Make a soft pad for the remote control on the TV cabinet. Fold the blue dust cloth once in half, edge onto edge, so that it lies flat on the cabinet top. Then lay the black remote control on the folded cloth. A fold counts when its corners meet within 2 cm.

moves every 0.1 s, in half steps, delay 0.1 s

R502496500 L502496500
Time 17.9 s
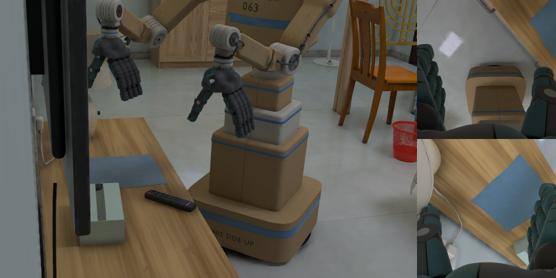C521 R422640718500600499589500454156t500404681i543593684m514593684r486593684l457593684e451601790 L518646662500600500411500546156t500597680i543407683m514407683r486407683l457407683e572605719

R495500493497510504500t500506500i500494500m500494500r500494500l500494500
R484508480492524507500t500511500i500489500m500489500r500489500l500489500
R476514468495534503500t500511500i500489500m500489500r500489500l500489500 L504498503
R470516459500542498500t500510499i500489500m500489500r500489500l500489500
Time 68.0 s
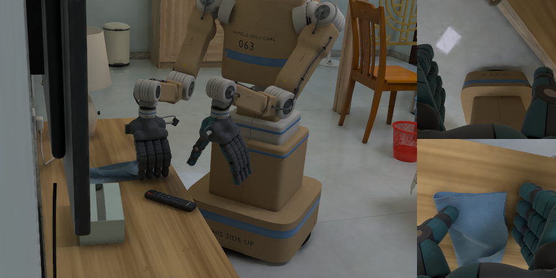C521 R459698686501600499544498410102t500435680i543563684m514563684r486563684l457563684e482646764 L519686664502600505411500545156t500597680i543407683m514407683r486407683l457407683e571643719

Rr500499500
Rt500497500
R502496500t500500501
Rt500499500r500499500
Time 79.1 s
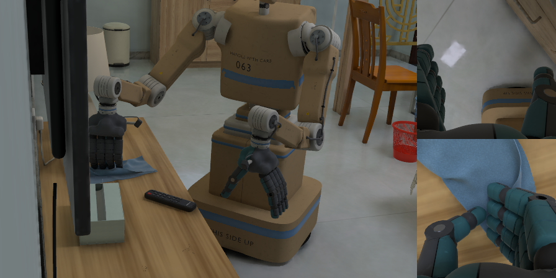C521 R425698685500600495501495400000t500486679i543511683m514511683r486511683l457511683e453652762 L548703642497600494411500546156t500597680i543407683m514407683r486407683l457407683e599669705

R502496500t500499500
R502498500
hold
Rt500499501
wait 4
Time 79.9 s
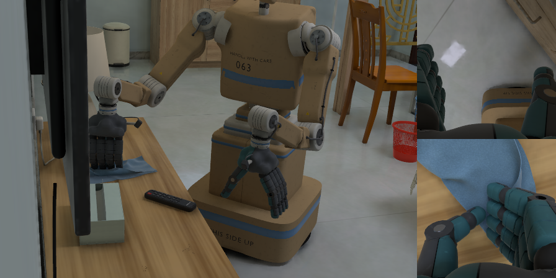C521 R425698684500600495501495400000t500485679i543511683m514511683r486511683l457511683e453652762 L548703642497600494411500546156t500597680i543407683m514407683r486407683l457407683e599669705

R502498502
R502500500t500499501i500501501m500501501r500501501l500501501
Rt500498501
R502498502
Ri500499500m500499500r500499500l500499500
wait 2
R502498498t500497501i500501500m500501500r500501500l500501500
R501498494t500493500i500507500m500507500r500507500l500507500
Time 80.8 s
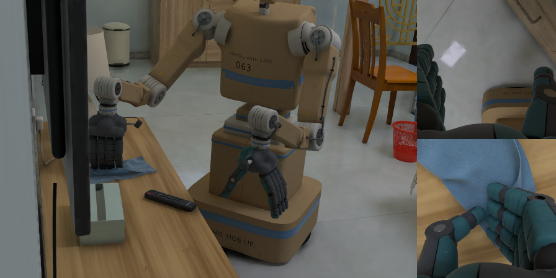C521 R425698684500600495501495400000t500485680i543511683m514511683r486511683l457511683e453652762 L548703642497600494411500546156t500597680i543407683m514407683r486407683l457407683e599669705

R502498490502500500500t500488500i500512500m500512500r500512500l500512500
R502498488t500488500i500513500m500513500r500513500l500513500
R502498490502500500500t500489501
Rt500490501i500504500m500504500r500504500l500504500
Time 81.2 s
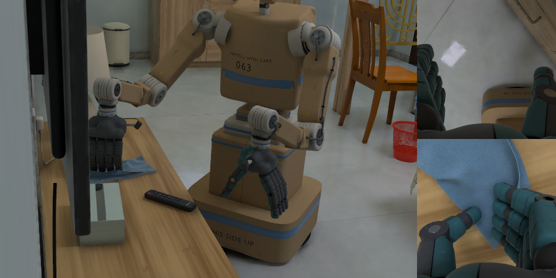C521 R425698682500600497501497400023t500475680i543524683m514524683r486524683l457524683e454651759 L548703642497600494411500546156t500597680i543407683m514407683r486407683l457407683e599669705

Rt500492501
Rt500493501
hold
hold
hold
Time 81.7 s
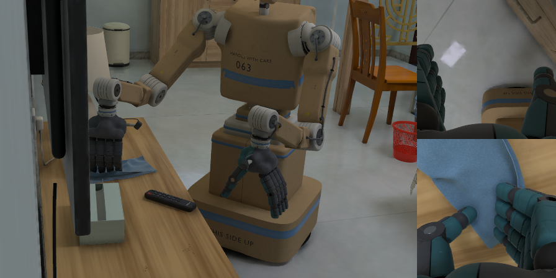C521 R425698681500600497501497400030t500469680i543525683m514525683r486525683l457525683e454650758 L548703642497600494411500546156t500597680i543407683m514407683r486407683l457407683e599669705

R500498500i500501500m500501500r500501500l500501500
R501498494t500495500i500505500m500505500r500505500l500505500
R501498488500500500500t500491500i500511500m500511500r500511500l500511500
R501496486t500491500i500512500m500512500r500512500l500512500
R502496488t500492500
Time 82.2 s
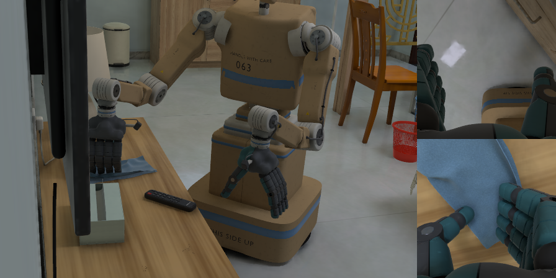C521 R425698680500600497501497400042t500464680i543532684m514532684r486532684l457532684e454649757 L548703642497600494411500546156t500597680i543407683m514407683r486407683l457407683e599669705

Rt500494500
Rt500495500
hold
hold
R500498500t500493500i500505500m500505500r500505500l500505500
